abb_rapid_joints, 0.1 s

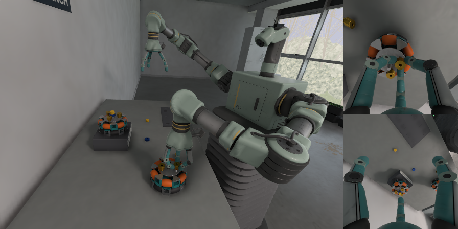R joints 142 53 -117 81 -119 142 59, 450 -412 364, 0 0 -100, 0 100 0, 142, tips 0 -82 147, 71 41 147, -71 41 147. L joints 83 26 -75 94 -142 129 141, 519 109 102, 0 0 -100, -50 87 0, 19, tips 0 17 146, 16 -9 146, -15 -9 146. Torso joints 340. Base. Camera 756 522 513, -40 -82 -41, -91 41 7
T_ROB_R: MoveAbsJ [141.8,53.1,-117.4,80.6,-119.5,142.4,59.0], vmax, fine, tool0;
T_ROB_R: g_MoveTo 142.1;
T_ROB_R: Set_thumb [0.0,-81.8,146.7];
T_ROB_R: Set_index [70.7,40.8,146.7];
T_ROB_R: Set_middle [-70.7,40.8,146.7];
T_ROB_L: MoveAbsJ [83.4,25.6,-74.7,94.2,-141.8,128.8,141.0], vmax, fine, tool0;
T_ROB_L: g_MoveTo 18.8;
T_ROB_L: Set_thumb [0.0,16.8,146.1];
T_ROB_L: Set_index [16.0,-9.0,146.0];
T_ROB_L: Set_middle [-14.5,-8.7,145.9];
Set_torso [339.5];
Set_base [0.0,0.0,0.0];

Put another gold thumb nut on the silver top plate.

T_ROB_L: MoveAbsJ [82.6,25.5,-74.8,94.1,-142.2,128.2,141.2], vmax, fine, tool0;
T_ROB_L: g_MoveTo 3.9;
T_ROB_L: Set_thumb [0.0,4.3,140.4];
T_ROB_L: Set_index [0.7,1.5,137.0];
T_ROB_L: Set_middle [-0.5,0.3,137.9];
